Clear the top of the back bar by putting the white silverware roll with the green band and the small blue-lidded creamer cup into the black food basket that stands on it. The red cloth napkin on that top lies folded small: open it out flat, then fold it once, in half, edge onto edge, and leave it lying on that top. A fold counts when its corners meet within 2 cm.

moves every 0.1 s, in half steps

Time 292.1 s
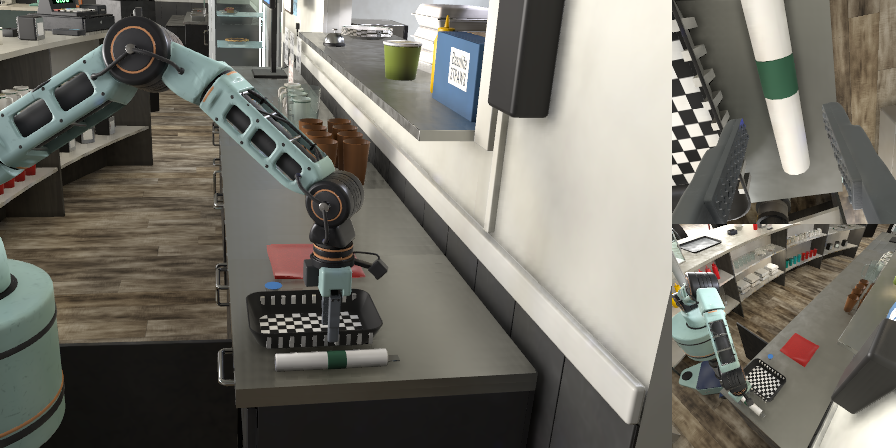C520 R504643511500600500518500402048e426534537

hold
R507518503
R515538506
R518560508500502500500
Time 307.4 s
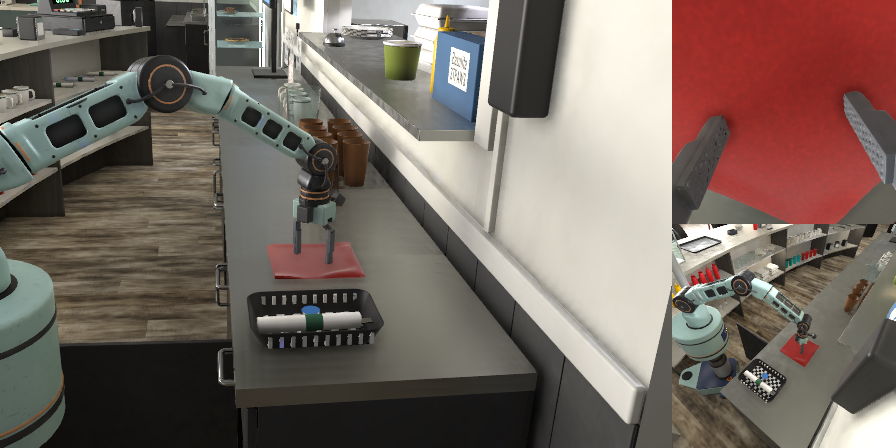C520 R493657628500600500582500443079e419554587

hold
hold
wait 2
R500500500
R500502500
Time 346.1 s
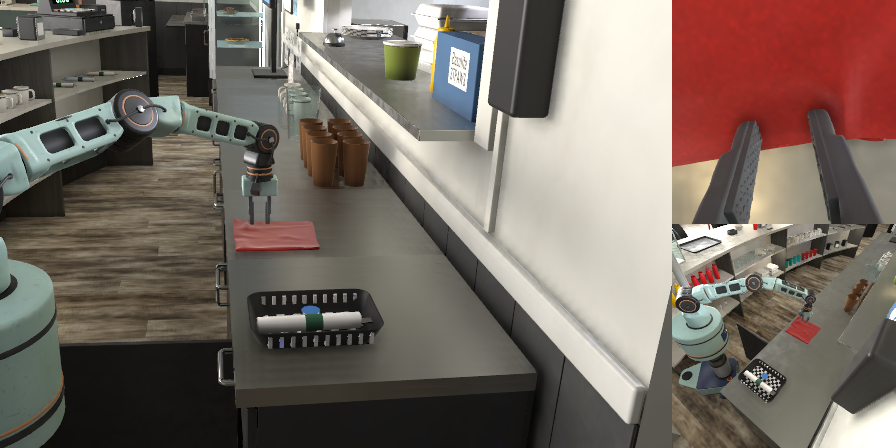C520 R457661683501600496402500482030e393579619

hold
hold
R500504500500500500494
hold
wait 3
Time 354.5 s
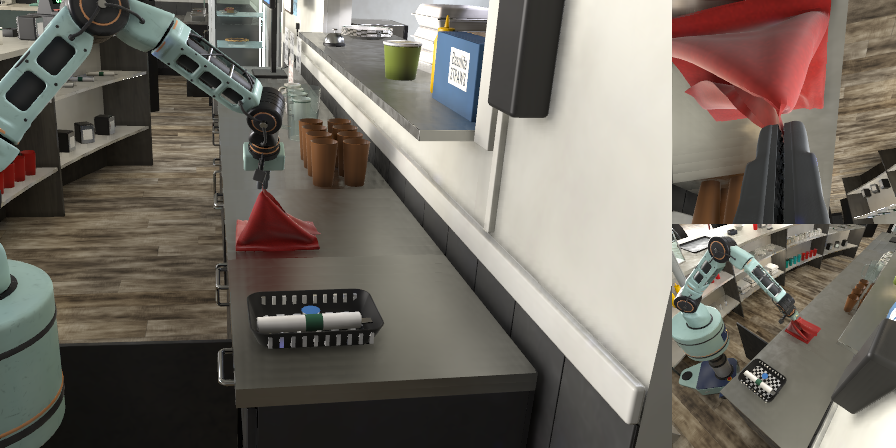C520 R463624639492588546402500483002e392522583

R518496394528500506500e536476428
R518508394528500506500
R518520399528500506500
R519532401530500506500
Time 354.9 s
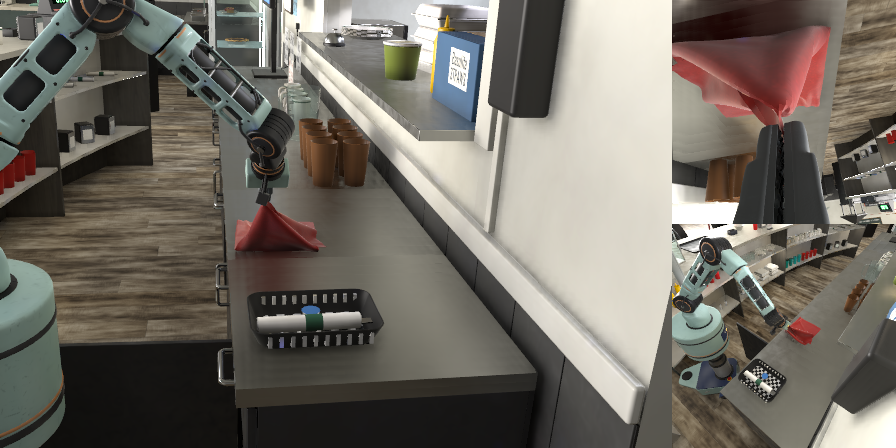C520 R466625622489579560402499483002e399518572

R519544406531500505500
R519554410531500505500
R518564418529500504500
R517572425528500506500
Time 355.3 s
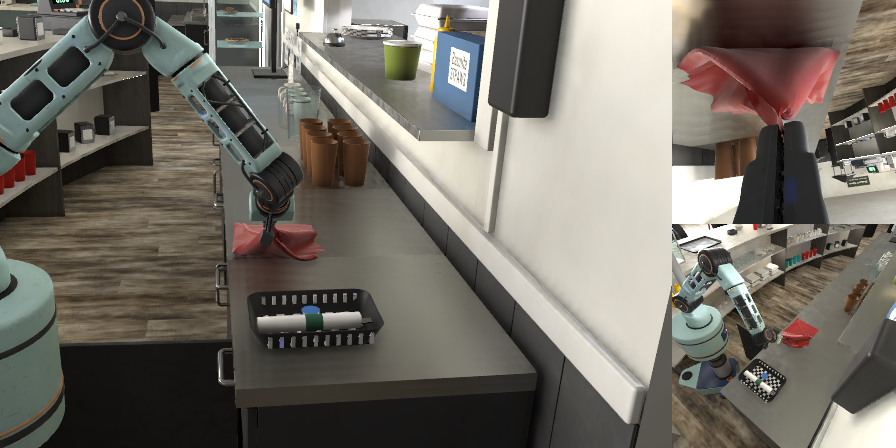C520 R469635607487567573402499482002e411524562

R514578432528500506500
R514580438528500506500
R511570450524500504500
R508556462519500502500
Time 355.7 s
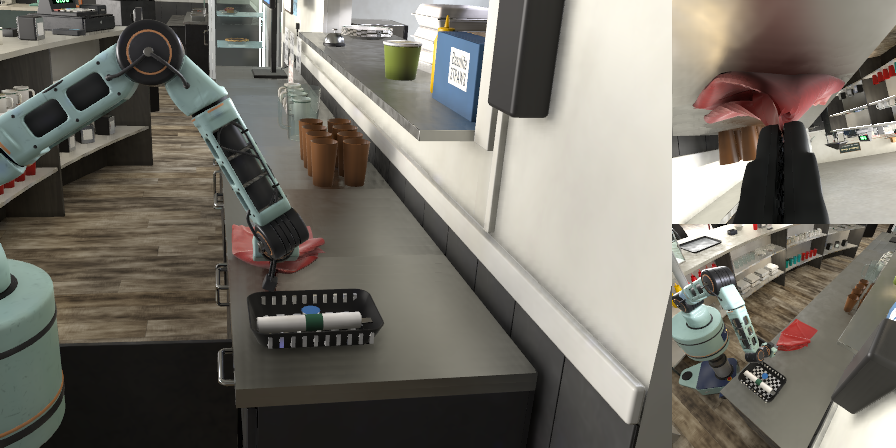C520 R471647597484555582402499482002e424536554

R503534477
hold
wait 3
R500500500500500500522
hold
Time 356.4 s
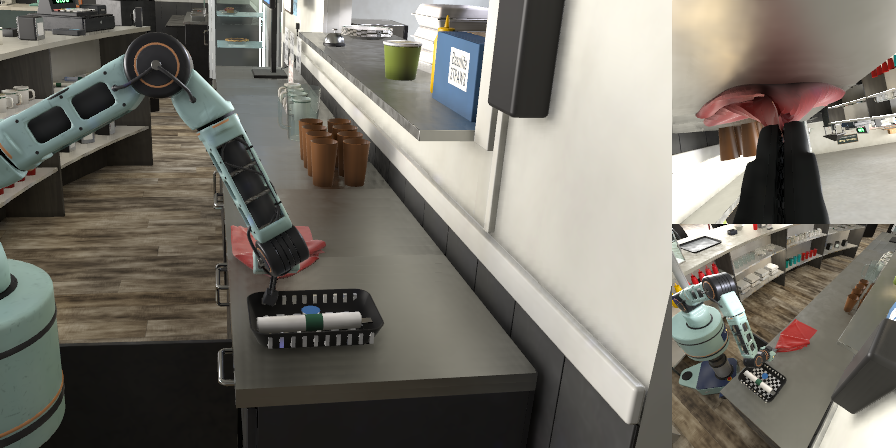C520 R472650596484553584402499482002e428541552

hold
hold
hold
hold
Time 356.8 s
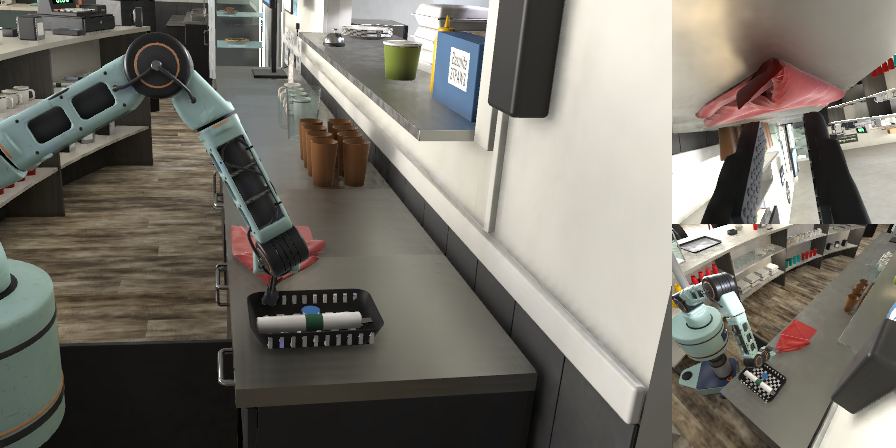C520 R472651596484553584402499482024e428541552

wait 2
R501484487
R504466476497500501508
R505436478487500499500
R503414497476500496521e435424529
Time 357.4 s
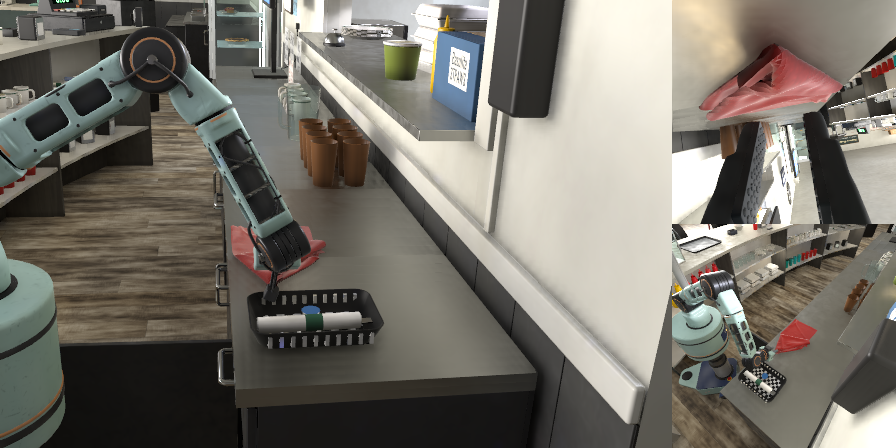C520 R473646593485554583402499482024e426537551

R501400533459500493500
R497400562449500491527
R498416591443500491500
R498438610442500488505
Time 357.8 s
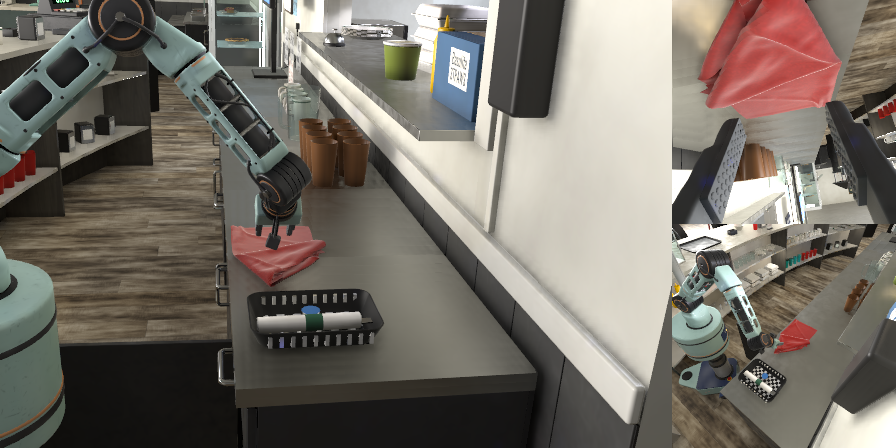C520 R472630601487574566402499482053e410523561

R499466628444500489500
R498486634448500488505
R498500630454500491500
R497504618458500491500
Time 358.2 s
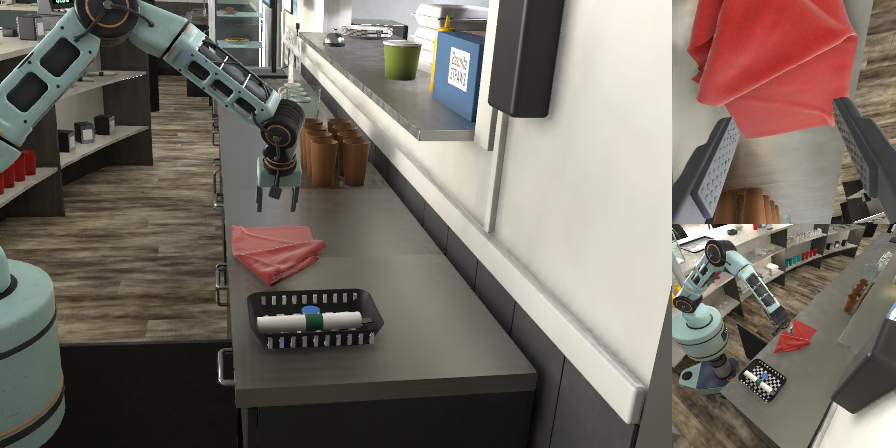C520 R472627622492591541402499482063e398522579

R496502594466500494500
R496500570476500494500
R498500539486500496500
hold
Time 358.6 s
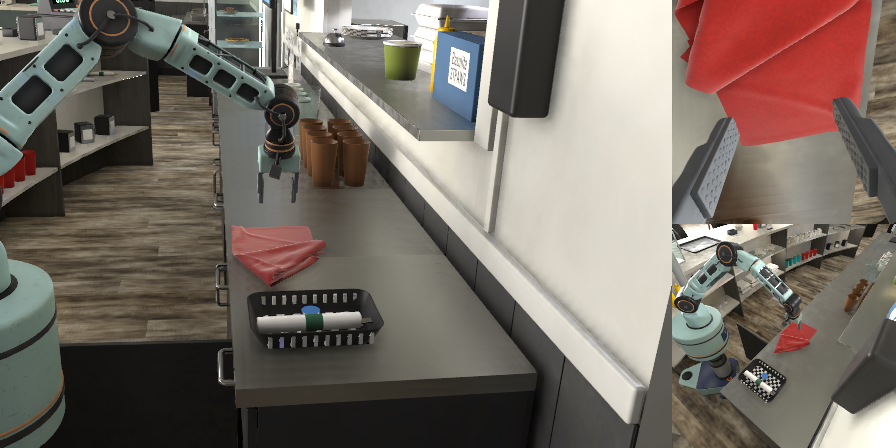C520 R471627635495597525402500482063e394528590

hold
hold
hold
R498502506498488499503
R496506514495474496506
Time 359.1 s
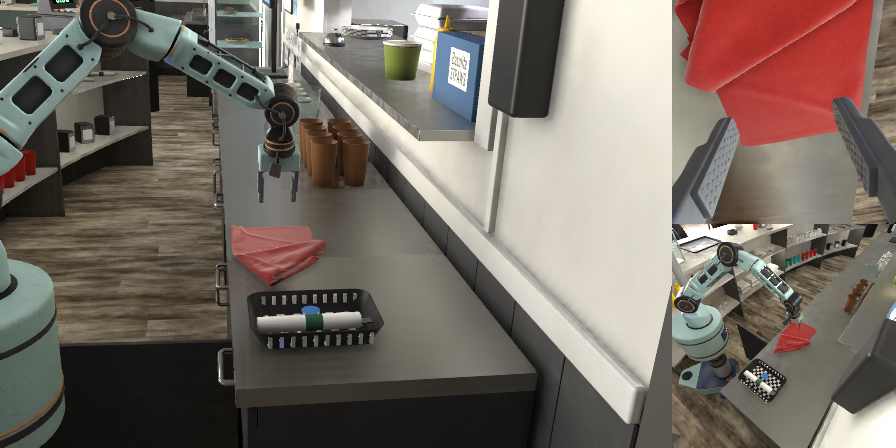C520 R471627636495597524402500481063e394529591

R494512524492454492500
R490518533490438489510
R490520539488424488500
R489520541486418487503
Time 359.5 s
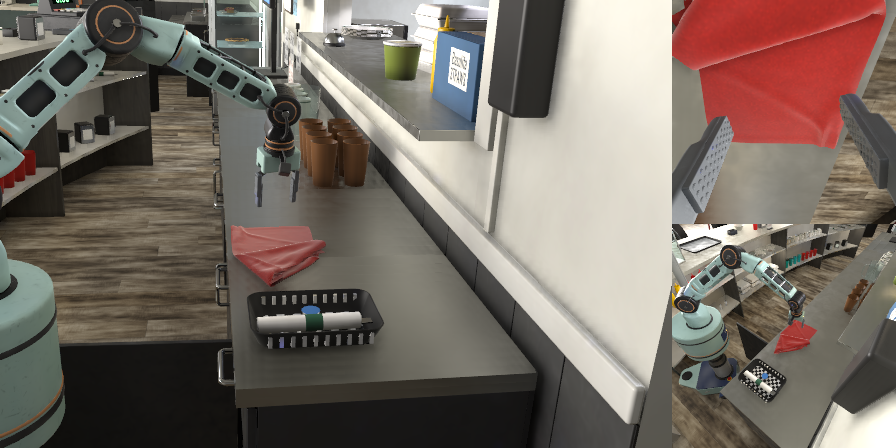C520 R470630640494598517413503451073e395532594

R491522542486414487500e503538534
R491522540487414485504
R492524538485412485500
R495526537487412485500
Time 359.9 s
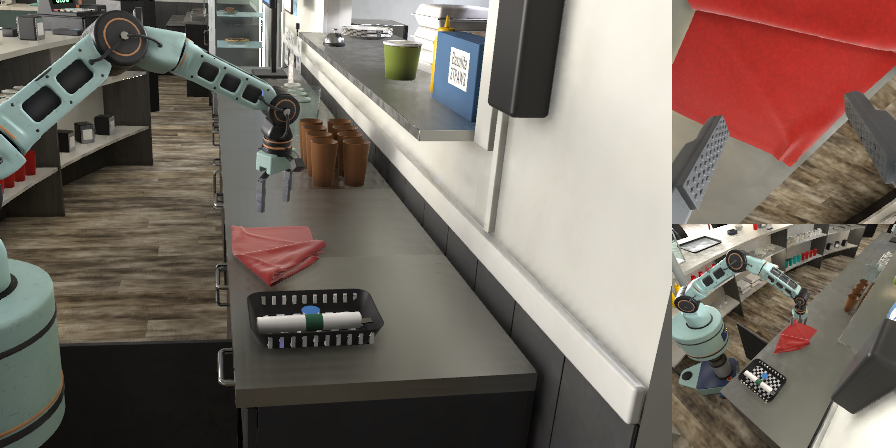C520 R468633647496600507447503415080e395538599

R493540545488412488500
R490554552492414492500
R491566551495418496500
R492572543499426497500
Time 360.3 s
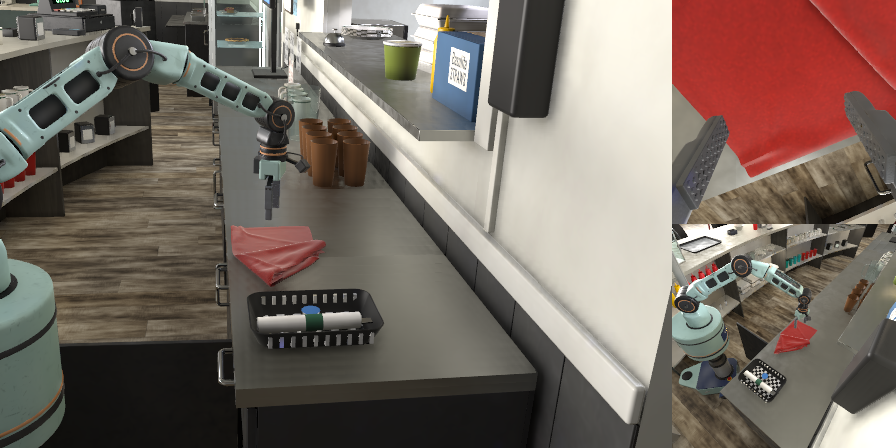C520 R467642655500600500495500400080e397546604

R494576528501448498500
R496578518
R498568510
R498554504
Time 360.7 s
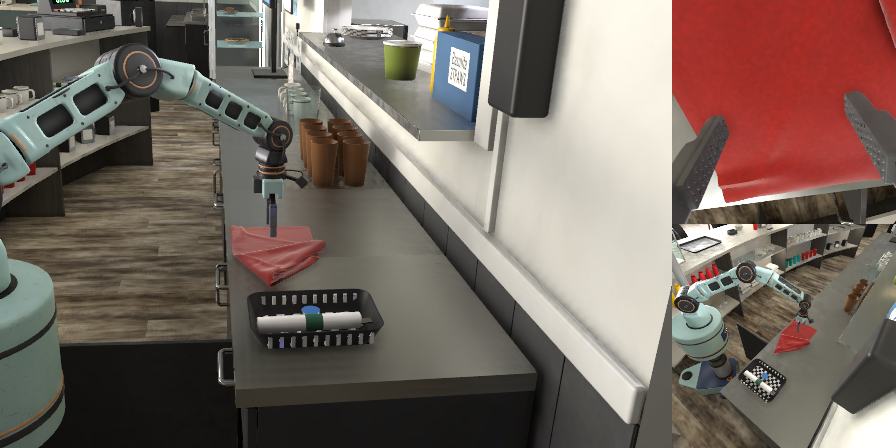C520 R466654659500600500518500402080e399553606

R500532500
R499516497500500500500
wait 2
R500502500
R503504499500502500500
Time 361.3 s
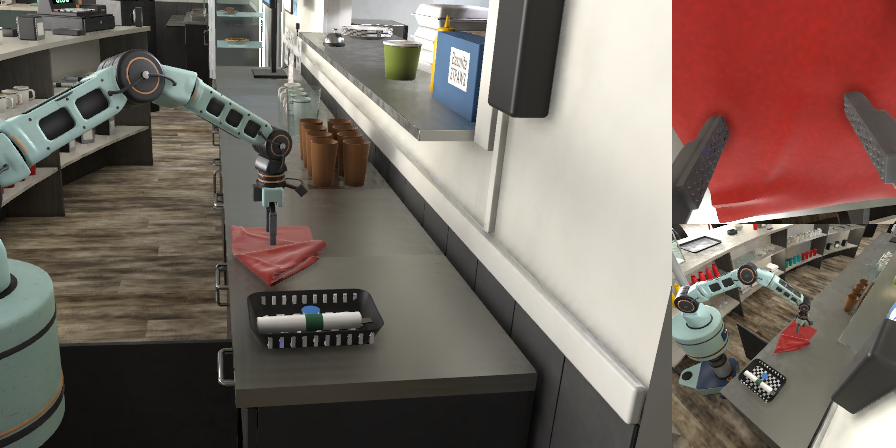C520 R466658659500600500518500402079e400556607

R518504493500514500500
R537504485502528501500
R559504475502542501500
R568504469501552503500
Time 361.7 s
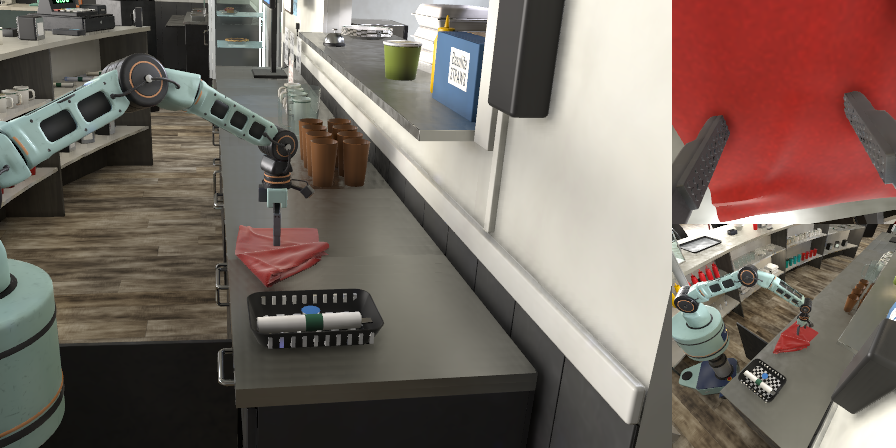C520 R471658658500600500506500400079e402558606

R571504461499556502500
R572504455500560500500
R567504446500560500500
R562504438500560500500
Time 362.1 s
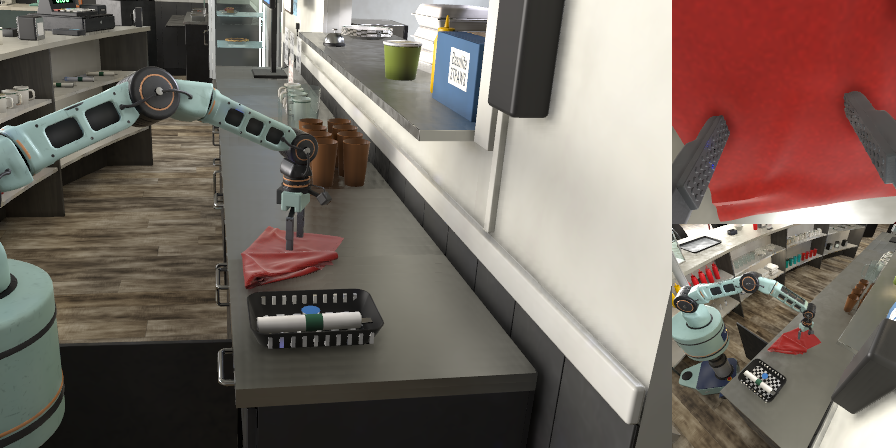C520 R481658652500600500478500403079e409564603

R555504428502558501500
R550504421500558500500
R541504415500558500500
R531504413500556500500
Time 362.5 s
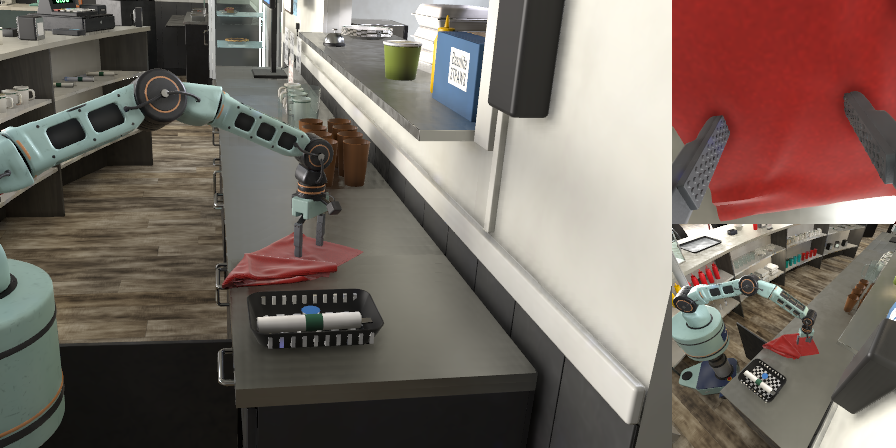C520 R491658639499600500444500417079e413564599

R522504409500554500500
R514504408500552500500
R506504407500552500500
R499504406500552500500
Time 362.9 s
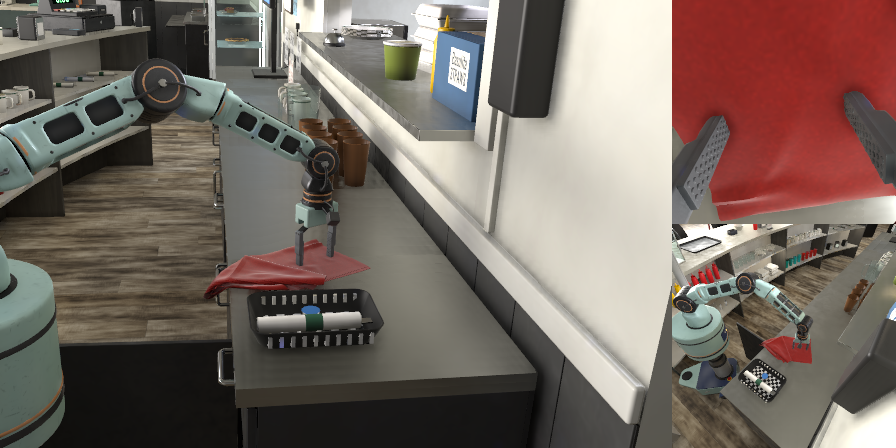C520 R495658625500600500422500438079e414558595

R490504406500552500500e485460489
R483504408500552500500
R470504413500552500500
R457504418500552500500
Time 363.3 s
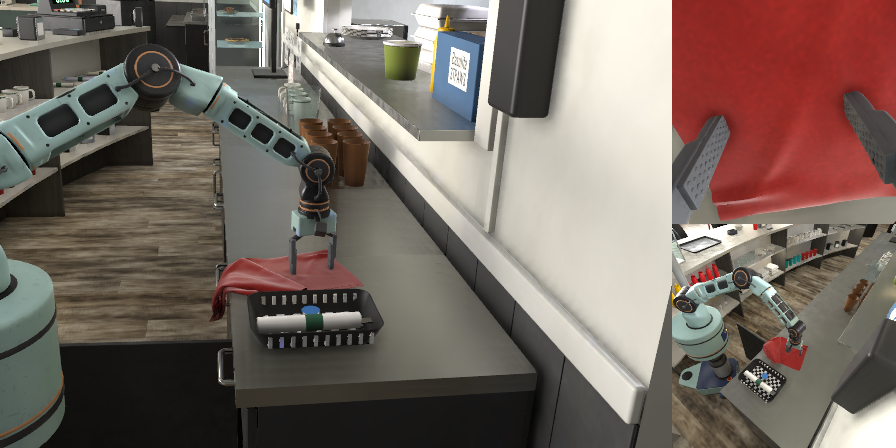C520 R493658610500600501407500463079e412552593

R443504431498540499500
R432504446498528499500
R430504465
R438504477500506500500
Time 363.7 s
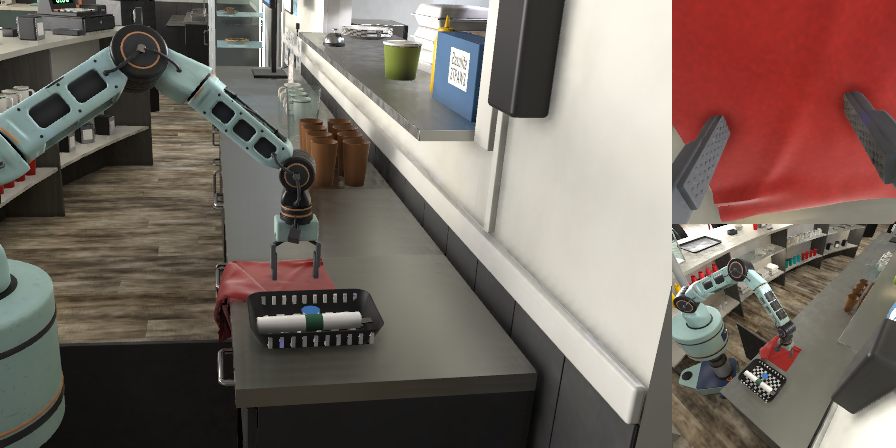C520 R483658600500600500402500481079e406543593

R457504488
hold
hold
hold
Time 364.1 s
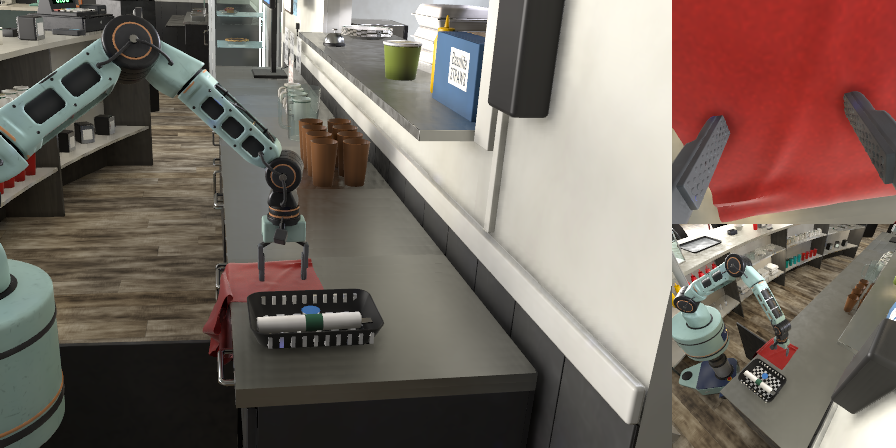C520 R478658599500600500402500482079e404540593

hold
hold
hold
hold
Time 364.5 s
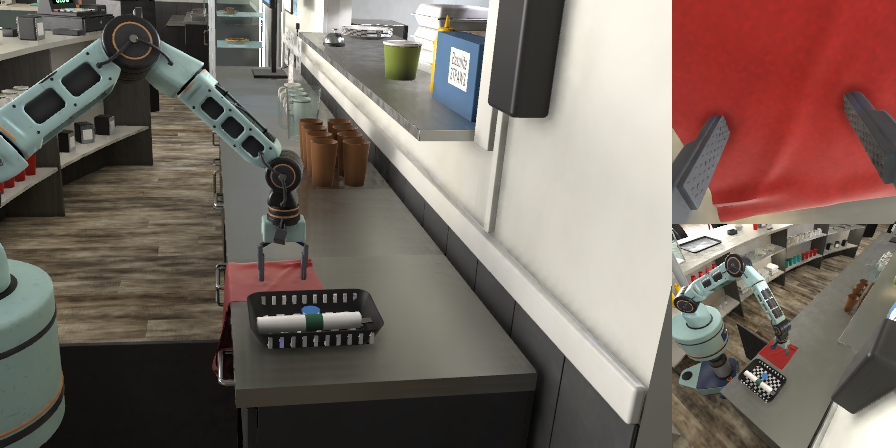C520 R478658599500600500402500481079e404540593

hold
R498504499
hold
hold
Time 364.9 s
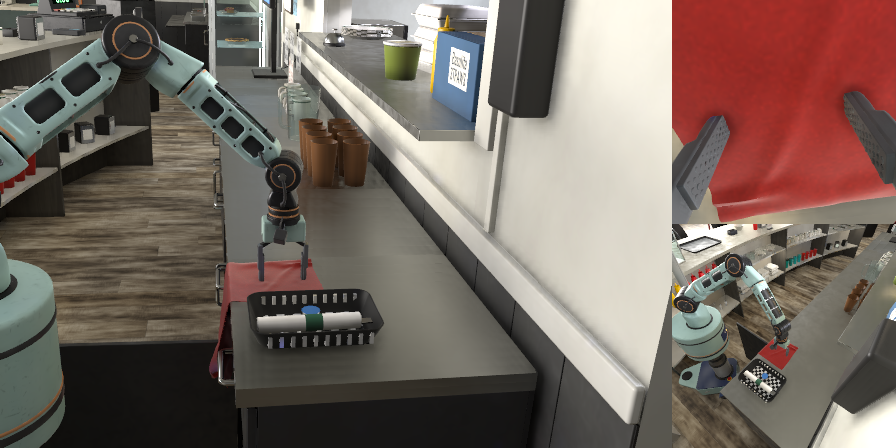C520 R478658599500600500402500481079e404539593

hold
hold
hold
hold
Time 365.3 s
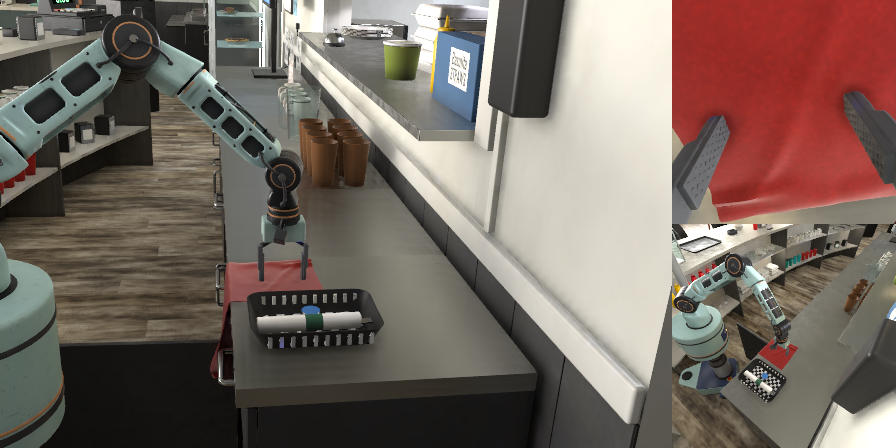C520 R478658599500600500402500481079e404539593

hold
hold
hold
hold
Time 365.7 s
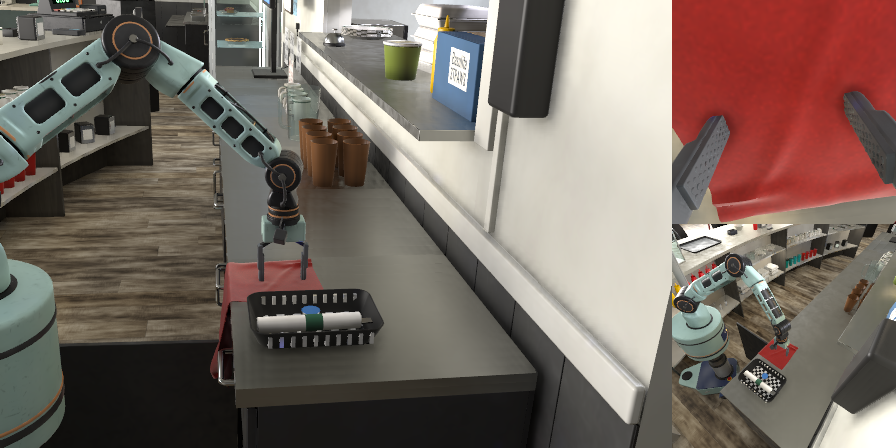C520 R478658599500600500402500482079e404539593

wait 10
R502504501
R519504506
R542504514
R566504520
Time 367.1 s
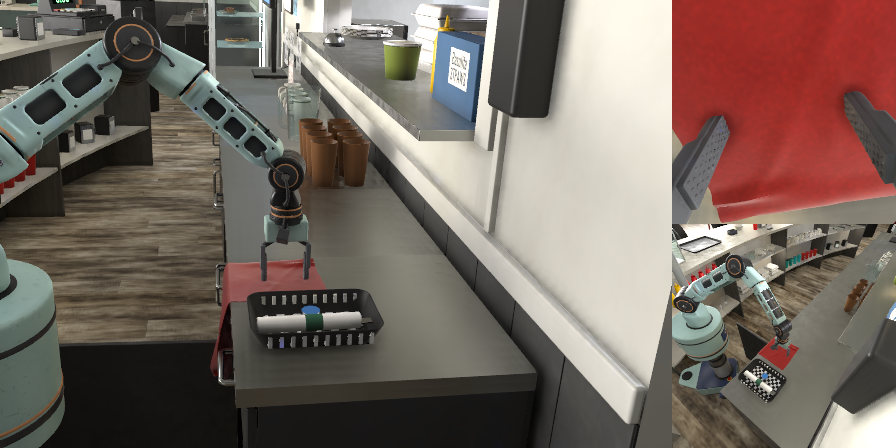C520 R480658600500600500402500482079e405541593

R578504525
R585504526
R587504527
R587504527
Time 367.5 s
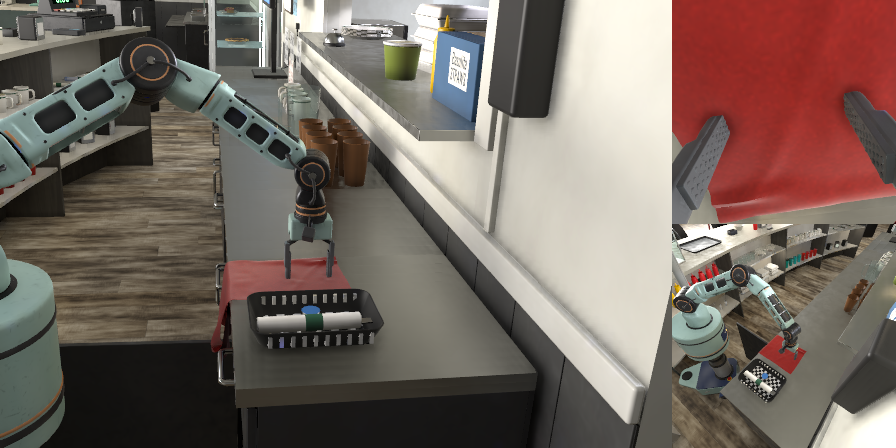C520 R493658604500600500402500482079e412551592

R587504527
R588504527
R587504527
R579504524
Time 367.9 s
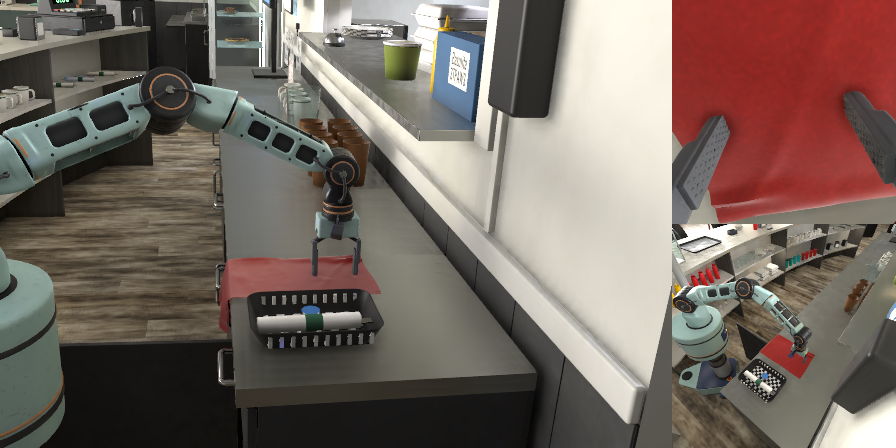C520 R508658609500600500402500482079e422565589

R566504520
R542504514
R521504507
hold
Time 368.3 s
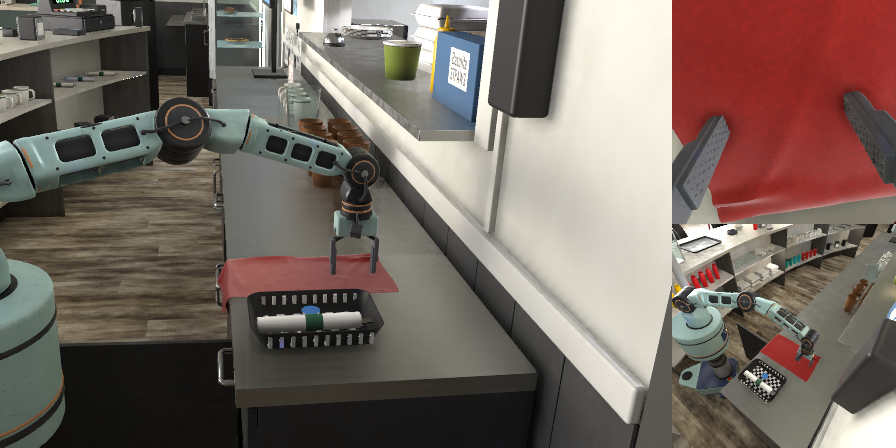C520 R516658612500600500402500481079e428576585

hold
hold
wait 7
R496486498
R488466497498502499500
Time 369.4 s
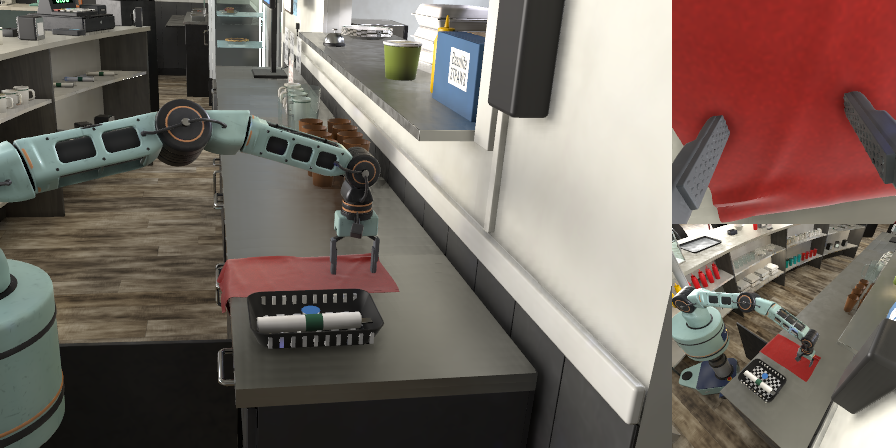C520 R516658612500600500402500482080e428576584

R466446494493502497500
R437438490486500496500
R404454485476500496500
R380474480469500495500
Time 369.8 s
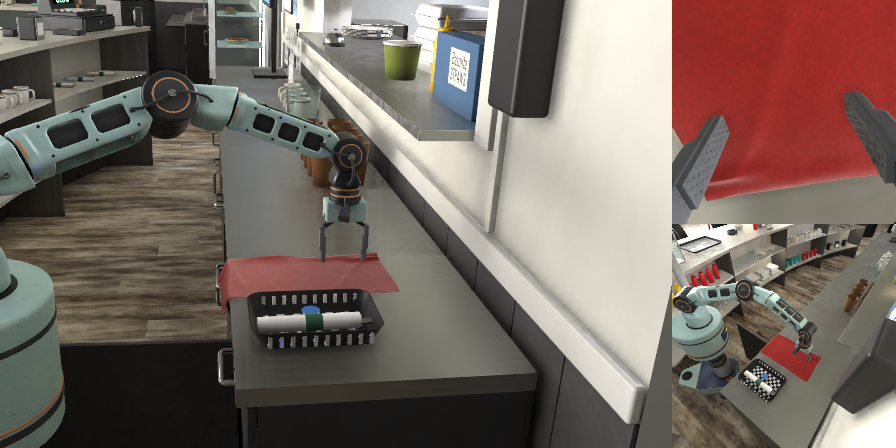C520 R508650610502600494402501482080e419562591

R375494476466500494500
R386508477466500494500e393458580
R418528482476500496500
R450546489
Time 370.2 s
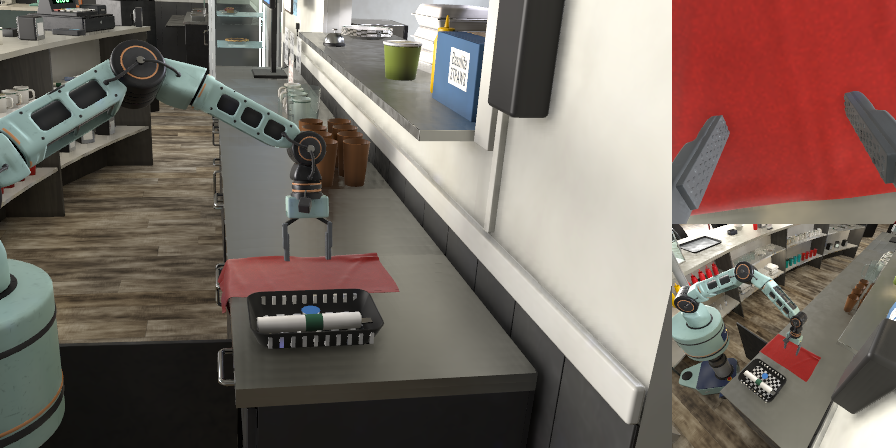C520 R489650607505597477402501482080e402552603

R476550494
R490544498497502501500
R496526500
hold
